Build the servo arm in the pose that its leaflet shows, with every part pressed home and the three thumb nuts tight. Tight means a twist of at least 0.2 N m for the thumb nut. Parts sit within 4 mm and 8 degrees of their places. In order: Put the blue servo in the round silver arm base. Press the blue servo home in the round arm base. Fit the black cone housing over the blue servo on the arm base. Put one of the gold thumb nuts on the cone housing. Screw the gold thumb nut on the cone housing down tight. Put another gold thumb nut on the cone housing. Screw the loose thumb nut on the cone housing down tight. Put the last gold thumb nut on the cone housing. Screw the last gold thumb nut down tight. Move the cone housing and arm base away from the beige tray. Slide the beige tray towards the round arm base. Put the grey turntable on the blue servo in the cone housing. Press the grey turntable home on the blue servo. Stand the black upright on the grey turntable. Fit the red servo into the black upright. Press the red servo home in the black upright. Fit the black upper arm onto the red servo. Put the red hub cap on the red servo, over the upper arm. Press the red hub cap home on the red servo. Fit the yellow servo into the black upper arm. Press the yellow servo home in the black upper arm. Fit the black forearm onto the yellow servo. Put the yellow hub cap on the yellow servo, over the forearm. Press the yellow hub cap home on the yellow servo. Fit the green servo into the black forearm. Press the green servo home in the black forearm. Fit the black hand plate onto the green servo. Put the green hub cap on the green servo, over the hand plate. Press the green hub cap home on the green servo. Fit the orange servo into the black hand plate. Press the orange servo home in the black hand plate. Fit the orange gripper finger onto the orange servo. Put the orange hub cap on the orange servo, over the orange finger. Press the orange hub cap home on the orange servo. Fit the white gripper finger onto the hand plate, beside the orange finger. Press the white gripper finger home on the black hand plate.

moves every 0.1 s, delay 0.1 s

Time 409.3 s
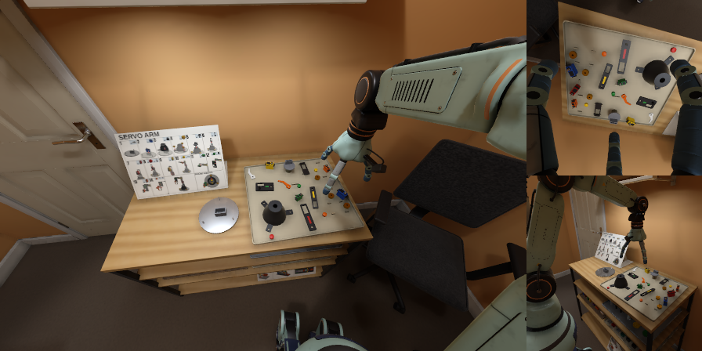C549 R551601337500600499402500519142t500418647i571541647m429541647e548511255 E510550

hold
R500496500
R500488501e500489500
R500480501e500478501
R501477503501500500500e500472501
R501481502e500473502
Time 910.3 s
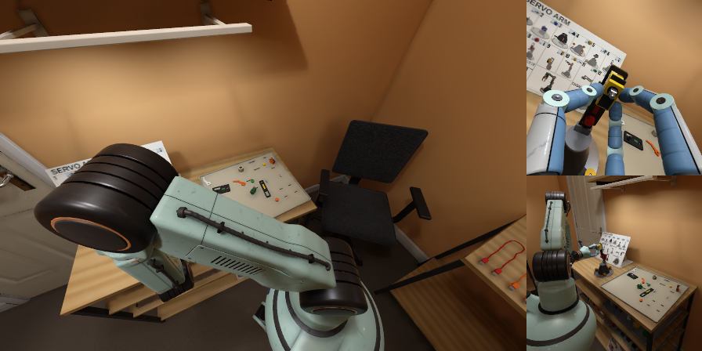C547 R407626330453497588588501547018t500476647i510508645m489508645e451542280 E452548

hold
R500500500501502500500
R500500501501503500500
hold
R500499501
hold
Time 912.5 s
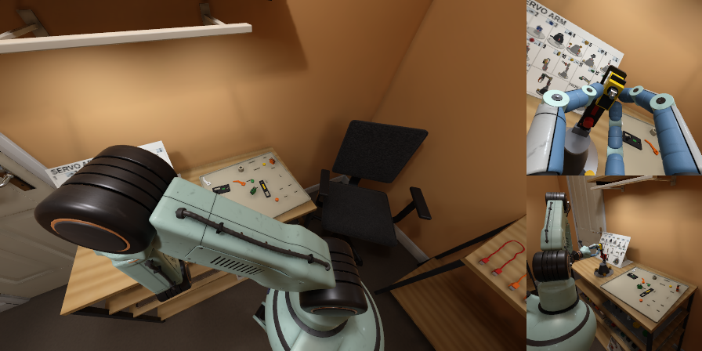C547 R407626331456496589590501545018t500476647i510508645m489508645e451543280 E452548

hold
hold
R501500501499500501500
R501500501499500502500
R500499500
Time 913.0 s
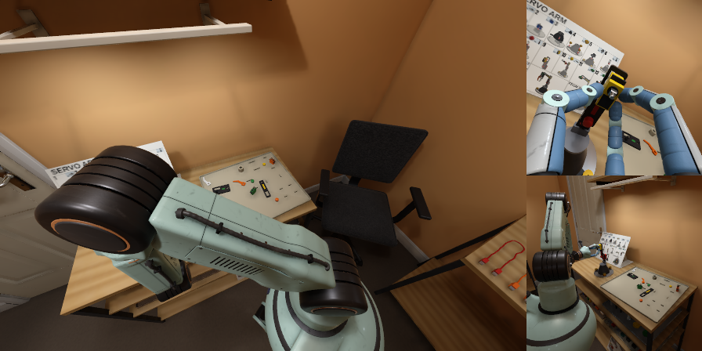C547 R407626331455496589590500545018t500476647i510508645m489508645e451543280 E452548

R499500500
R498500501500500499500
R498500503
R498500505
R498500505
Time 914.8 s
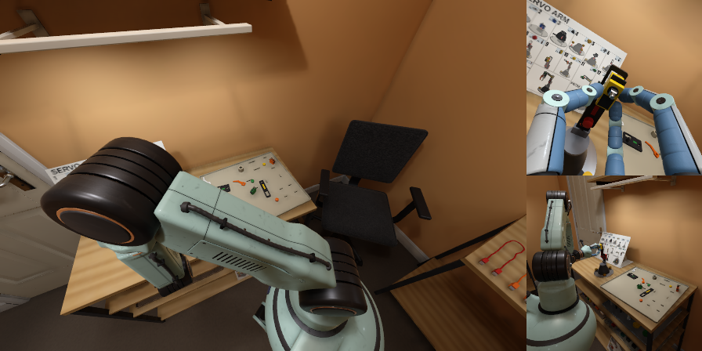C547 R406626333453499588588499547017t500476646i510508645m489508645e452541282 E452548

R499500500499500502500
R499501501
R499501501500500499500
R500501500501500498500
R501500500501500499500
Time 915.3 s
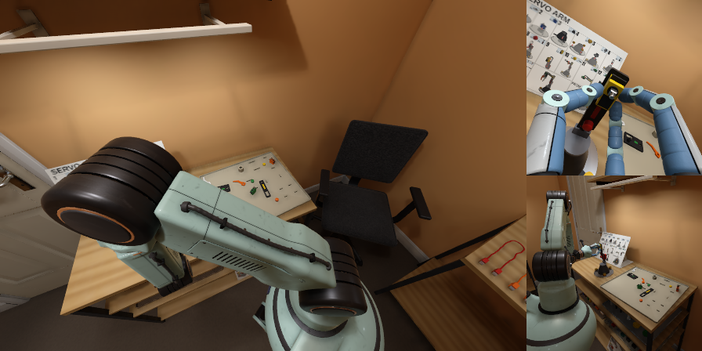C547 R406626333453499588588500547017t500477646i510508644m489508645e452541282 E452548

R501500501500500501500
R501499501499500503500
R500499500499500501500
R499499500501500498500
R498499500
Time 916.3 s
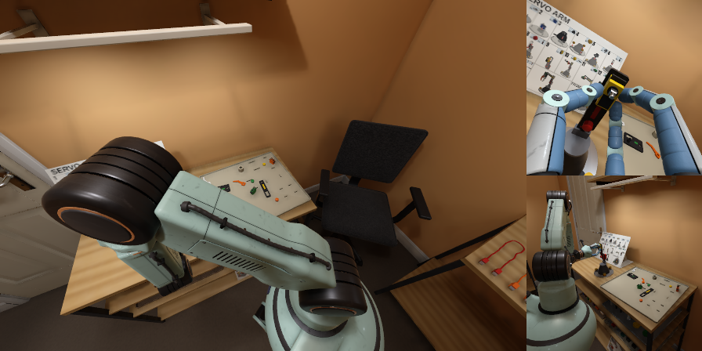C547 R406626333453499588588501547017t500477646i510508644m489508645e452541282 E452548

hold
hold
hold
R499499502498498499500
R499499503496497499500
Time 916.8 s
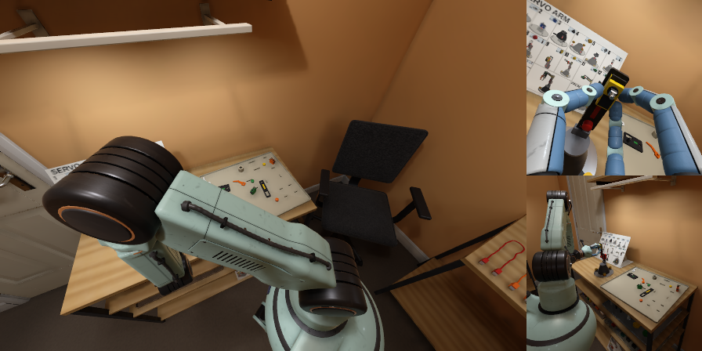C547 R406626333452500588588500548017t500477646i510508644m489508645e452541282 E452548

R499500504
R498500504
R497500504
R498500504
R499500503
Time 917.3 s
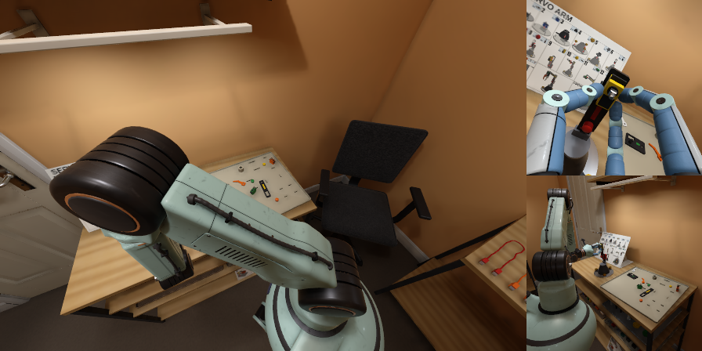C547 R405626336450503587587501550017t500477646i510508644m489508645e454539284 E452548

R499500503
hold
R499501501
hold
R500500501
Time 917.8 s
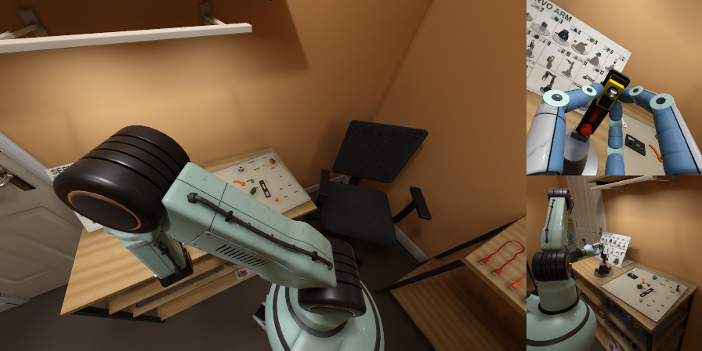C547 R405626337450503587587501550017t500477646i510508644m490508645e454539285 E452548

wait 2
R500501499
R501501498500501501500
R501501497501501501500
R501501498501501501500
hold
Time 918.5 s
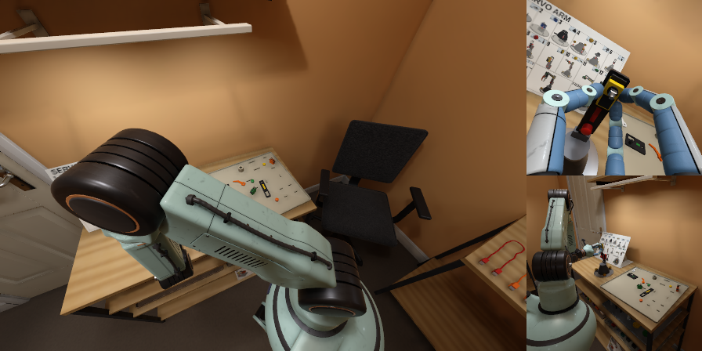C547 R405626336451502587587501549017t500477646i510508644m490508645e453540284 E452548

R500500500
hold
hold
Rt500504499i498498499m502497499
Rt500499500i499500500m501500500
Rt500498500i502501500m498501500
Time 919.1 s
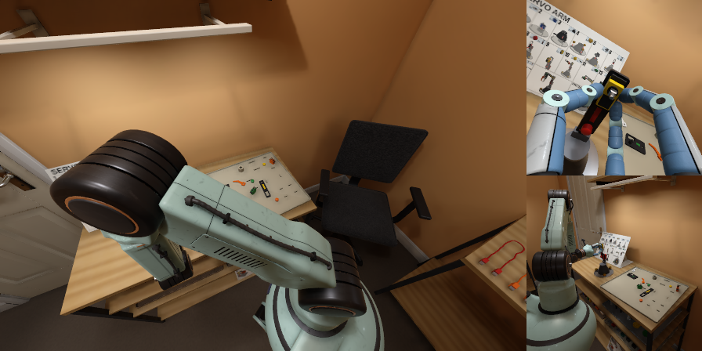C547 R405626336452501588588502548017t500476647i510508644m489509645e453540284 E452548

Rt500496500i504502500m496502500
Rt500495500i510504501m490504501
Rt500497500i510504502
Rt500502500m493502501
Ri504501501m496501501
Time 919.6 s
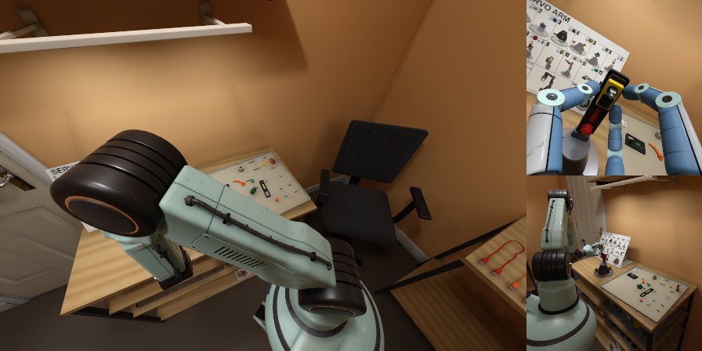C547 R405626336452501588588502548033t500471647i518512645m482512646e453540284 E452548

R500500499
R501500498i502500500
R503500495m499500500
R505500491
R507500487
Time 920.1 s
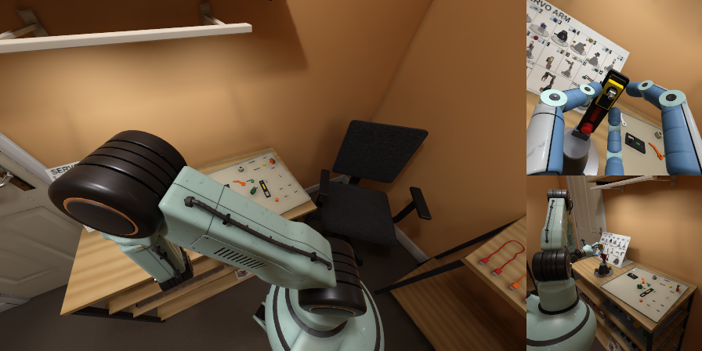C547 R406626335452501587588502548036t500474647i522513646m478513647e453540283 E452548

R508500485
R508500486
R506500489
R504500493
hold
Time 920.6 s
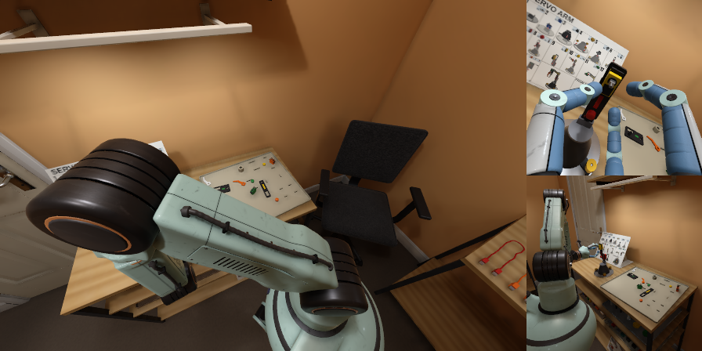C547 R410626328451501587587502549036t500474647i523513646m477513647e453539278 E452548

R500500500
hold
hold
R503500495t500495500i504503500m496503500
R506500489
R510499485500501501500i503502500
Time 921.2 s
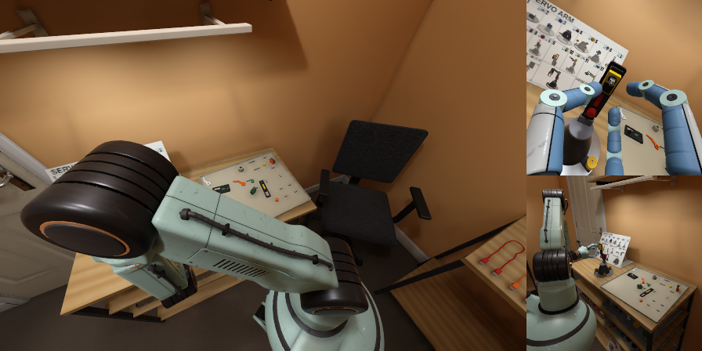C547 R410626326452501587588502548038t500472647i524514646m477514647e453539277 E452548

R513499485499503503500
R514498490498506506500m499500500
R512497498497508509500
R510496507496510511500
R509496513495511512500
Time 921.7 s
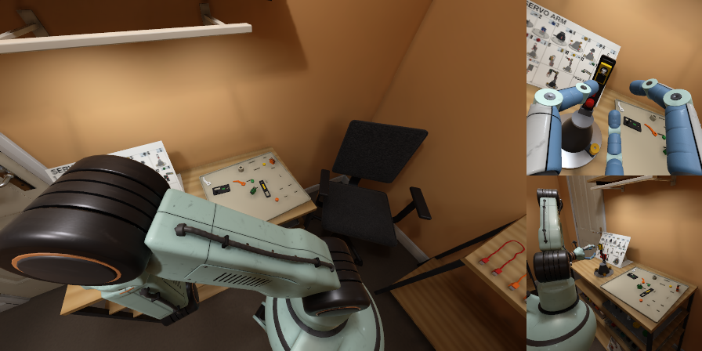C547 R417625321458500591590511542046t500469647i526516646m473516647e453539271 E452548

R509496515495512512500
R509496514495512512500
R509496513496511513500
R510497512496511513500
R510498511496512513500
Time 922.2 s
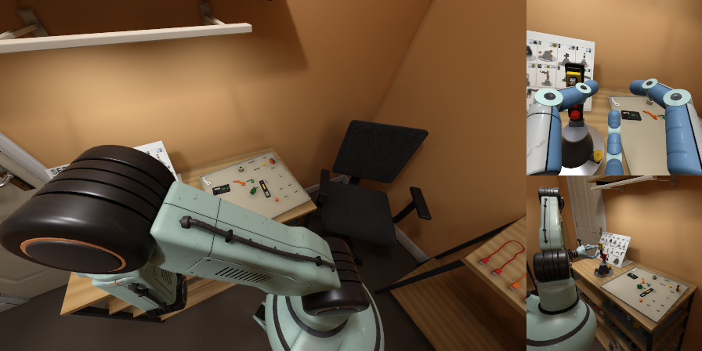C547 R423623328478501598591535520046t500469647i526516646m473516647e454537274 E452548

R510498510496512513500
R509497510497511513500
R510497510497511513500
R510499509497512513500
R510499507497512514500
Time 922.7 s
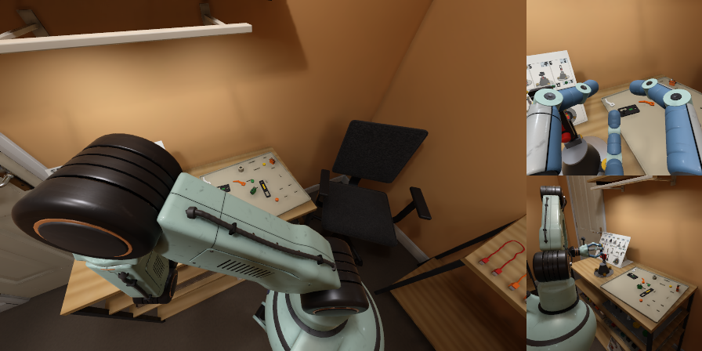C547 R429621334499504600582558498046t500469647i526516646m473516647e456536277 E452548

R509499506498511514500
R509500506498511513500
R509500505498512513500
R509500505498512513500
R509500504499511513500
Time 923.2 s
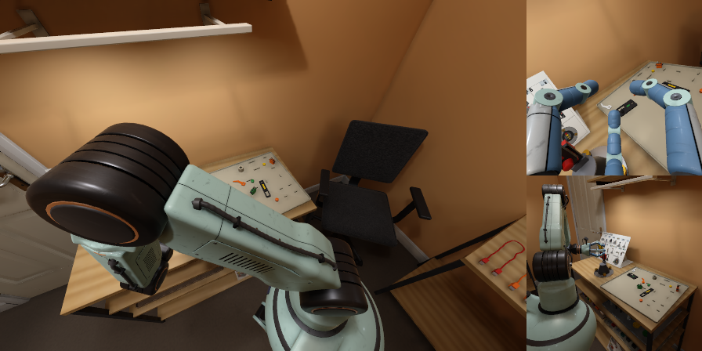C547 R435621337519511598561576479046t500469647i526516646m473516647e457535279 E452548

R508500503499511513500
R508501502499512513500
R507501502499512513500
R507501502500512513500
R507501501500512513500
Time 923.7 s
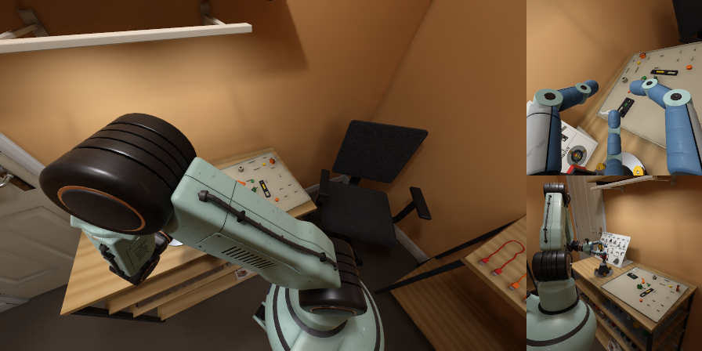C547 R440622339536520591535588468046t500469647i526516646m473516647e459533282 E452548

R506502500500512513500
R506502500500512513500
R505502500500512513500
R503501499500512513500
R503501498500513512500
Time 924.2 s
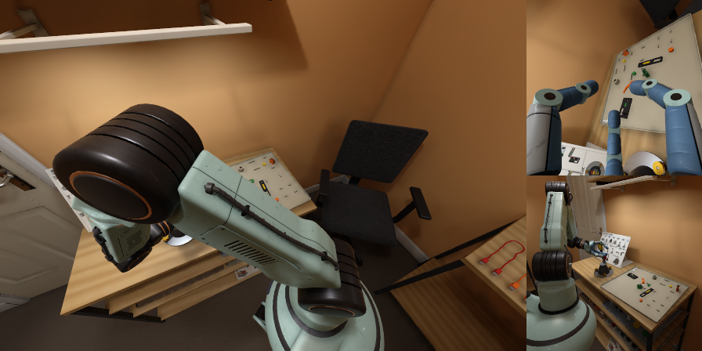C547 R444623338550530581503593464046t500469647i527516646m473516647e461532285 E452548

R503502498500513512500
R503502498501512512500
R502502497501513513500
R501502497501513513500
R500501497501513512500
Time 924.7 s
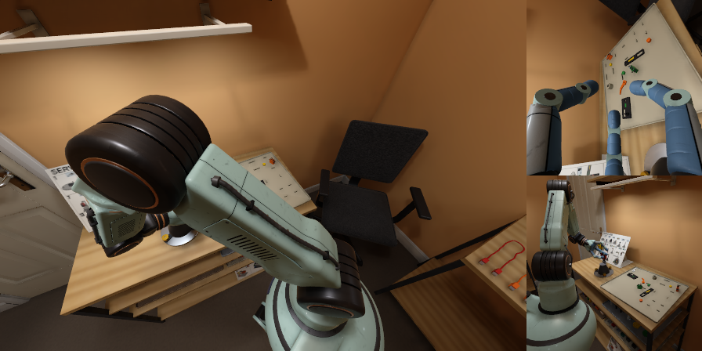C547 R446625337559542569473591468046t500469647i527516646m473516647e463531287 E452548

R499501496501513511500
R498501496501513511500
R497501496501514512500
R498501496501514512500
R497501496501514511500
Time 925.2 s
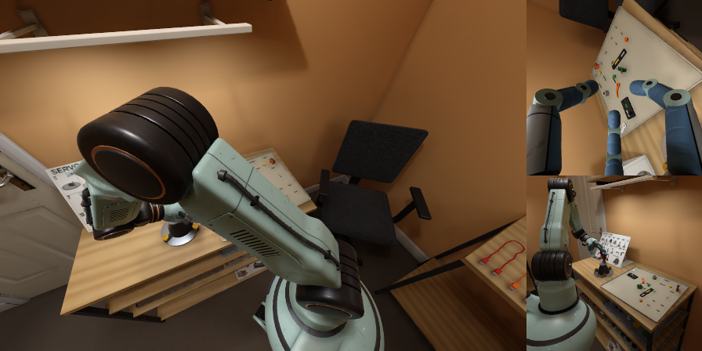C547 R445626334564554554446582481046t500469647i527516646m473516647e465530289 E452548

R496500496501514511500
R494500496501514511500
R494500495501514510500
R493499495501514510500
R493499495501514511500
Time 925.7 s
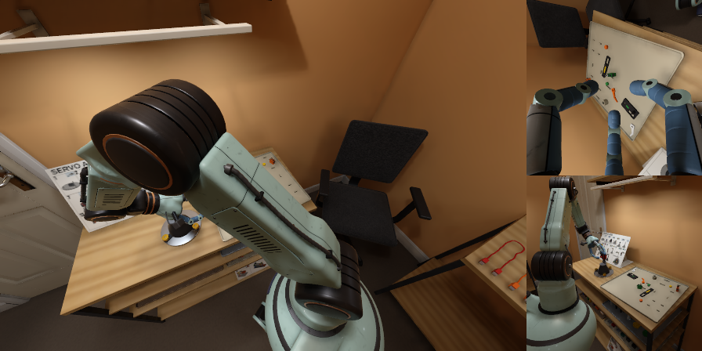C547 R442626331564566539428570500046t500469647i527516646m473516647e466528291 E452548

R492499496501514511500
R492498496501515510500
R490497496500515509500
R489496496500514509500
R489496496500514510500
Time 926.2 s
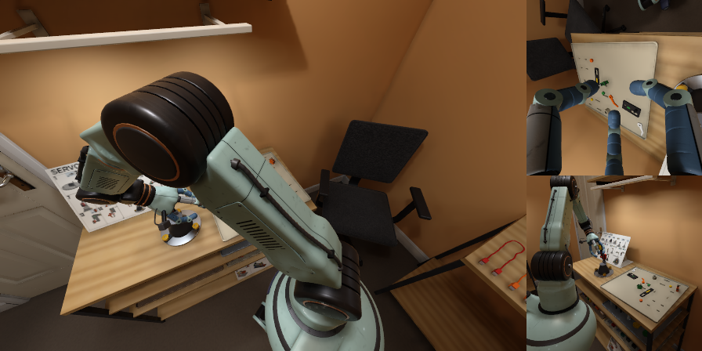C547 R438626328559577523419555523046t500469647i527516646m473516647e469527293 E452548

R489496496500515510500
R488495496500515509500
R488495496500515509500
R487494497500515509500
R486492497500516509500
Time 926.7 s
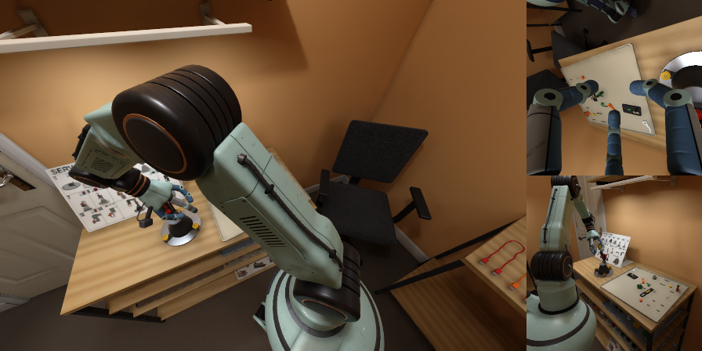C547 R431623325549587508421540546046t500469647i527516646m473516647e471526295 E452548

R486492497499516509500
R485491498499516509500
R485490499499515508500
R484490499498515508500
R484489499498516508500
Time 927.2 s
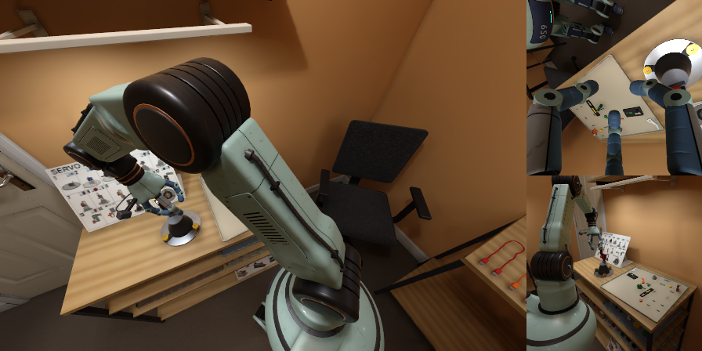C547 R422619324535594495432529568046t500469647i527516646m473516647e474525296 E452548

R484487499498516508500
R483486499498516508500
R483487501497515508500
R483490507497513507500
R482493514498511506500
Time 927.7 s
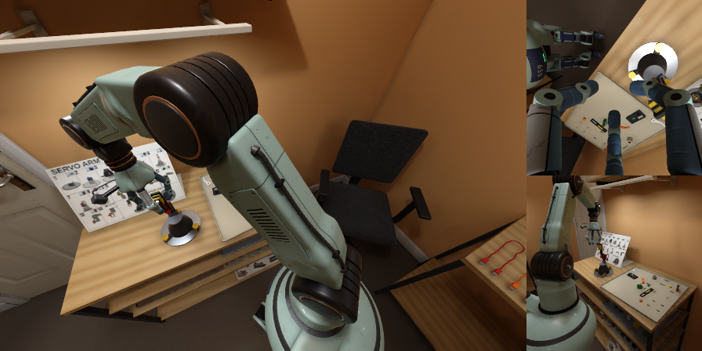C547 R413612323518597484452523584046t500469647i527516646m473516647e476524298 E452548

R482500523499507504500
R484505529500504502500
R487509527500502501500
R491511522
R495510512
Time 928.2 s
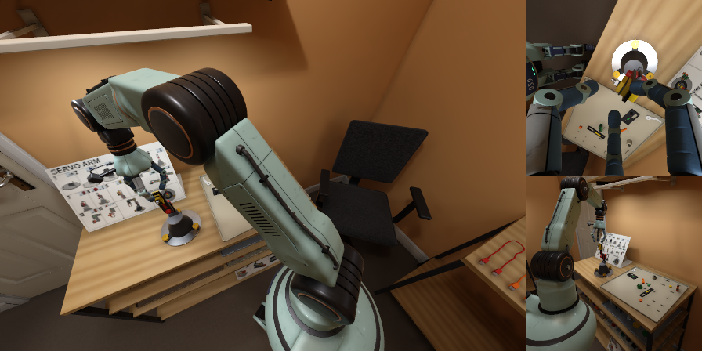C547 R403612335509598480461522589046t500469647i527516646m473516647e471531305 E452548

R498506504
R500503500
hold
R500500500
hold
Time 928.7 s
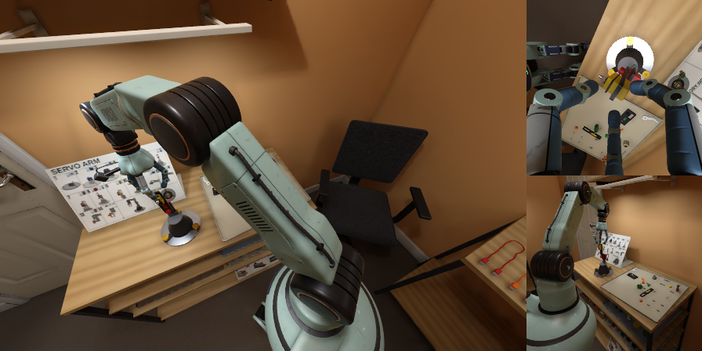C547 R402616338509598480461522589046t500469647i527516646m473516647e469533307 E452548

hold
R500502498
R500505496501499500500
R501509494502499500500
R501511493502499500500
R501513494
R501513496
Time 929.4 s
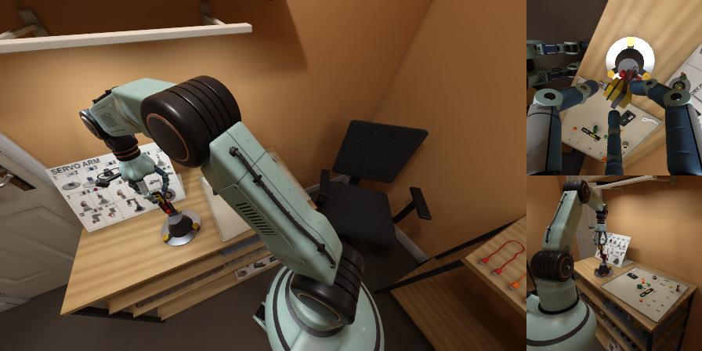C547 R402619336509598482460520589046t500469647i527516646m473516647e469532306 E452548

R501512498
R501508499
R501504499
hold
R500500500
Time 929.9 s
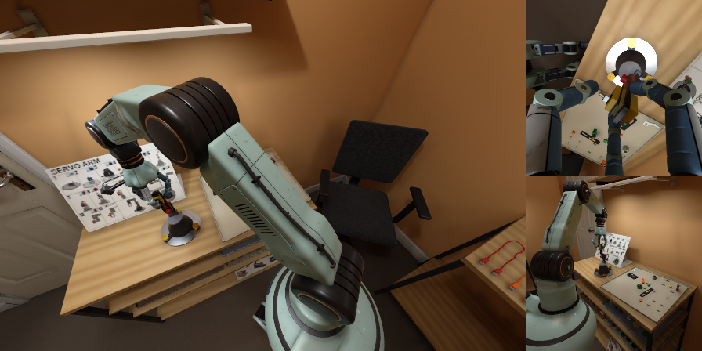C547 R403624335509598483460520589046t500469647i527516646m473516647e468533306 E452548

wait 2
R499499501
R499498502501500501500
R499499502
R499499502
R499499503
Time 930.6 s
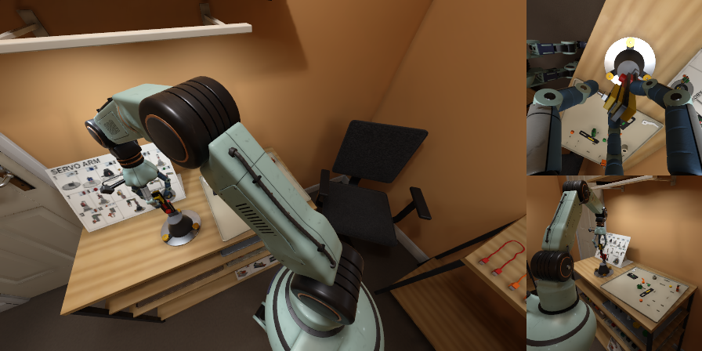C547 R402624335508598484459518590046t500469647i527516646m473516647e468533306 E452548

R499500503
R499500503499500500500
R498500504498500499500
R498499504498500499500
R498500504498500499500
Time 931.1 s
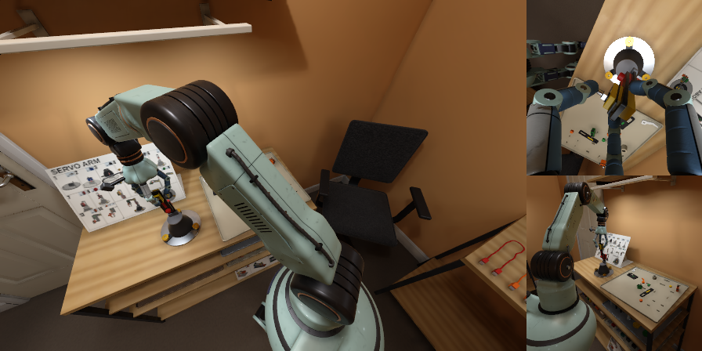C547 R402623337509598482460520589046t500469647i527516646m473516647e467534307 E452548

R499500504498500499500
R499500503498501499500
R499500502498501499500
R499500502498500499500
R499500503
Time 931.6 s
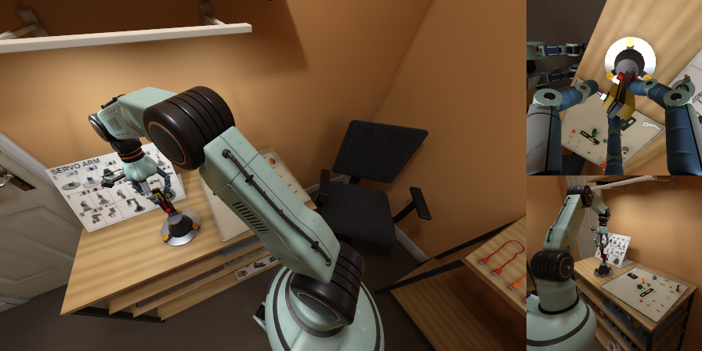C547 R401623339511597478461525589046t500468647i527516646m473516647e466537309 E452548

R499500503498500500500t500501499
R499500502498500499500
R499500502t500502499
R499500501
Rt500503500
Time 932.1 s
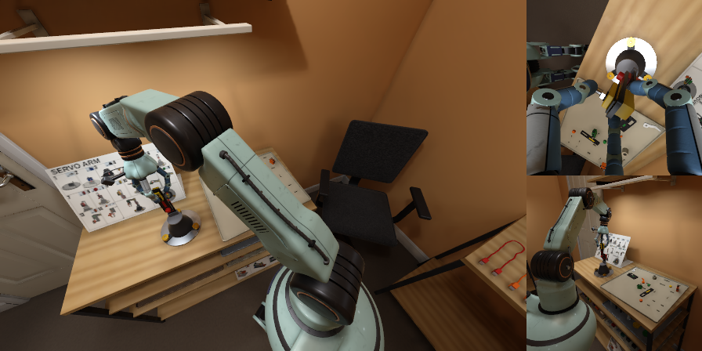C547 R401623340512596476461527588047t500468647i527516646m473516647e464540311 E452548

hold
hold
Rt500503499
hold
Rt500503499
R499501500t500503499
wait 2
